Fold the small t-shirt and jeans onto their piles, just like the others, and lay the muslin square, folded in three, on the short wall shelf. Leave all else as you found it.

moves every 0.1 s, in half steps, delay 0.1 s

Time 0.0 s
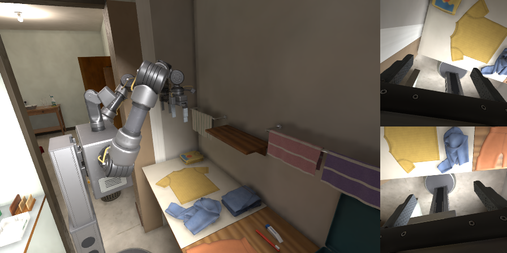C520 R481576488500600500557500418110e463516427 L447594607500600500557500418110e392533576

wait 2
R500502500e509496496 Le496496509
Re519492494 L500502500e491490518
Re527486491 Le486482524
Re530484490 Le485480526
Re532480489 Le485478530
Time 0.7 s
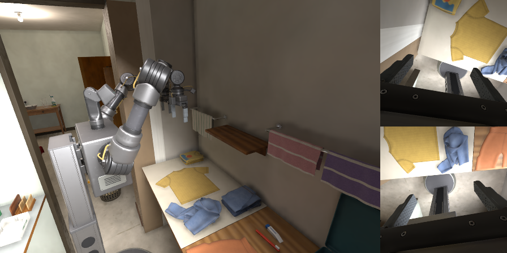C520 R481576488500600500557500418110e467513426 L447595607500600500557500418110e390530579

Re536478491 Le487476531
Re536478491 Le487474531
Re532478494 Le488476530
Re530478495 Le491478527
Re526480497 Le493480523
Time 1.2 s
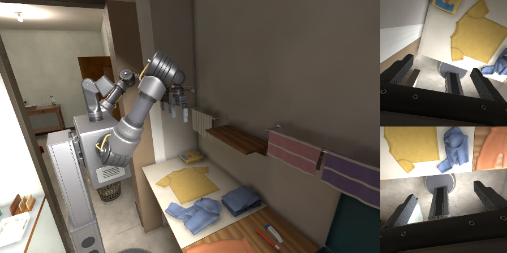C520 R481576488500600500557500418110e475508424 L447595607500600500557500418110e387524586

R498498499e521482497 L500498500e496482518
Re518490500 Le496488513
hold
hold
R500498500e506502501
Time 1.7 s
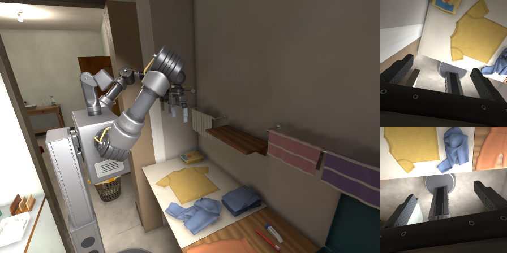C520 R481576488500600500557500418110e479506424 L447595607500600500557500418110e386522589

hold
hold
hold
hold
R499514497500496500500e520516501
R499532497500492500495e540534504
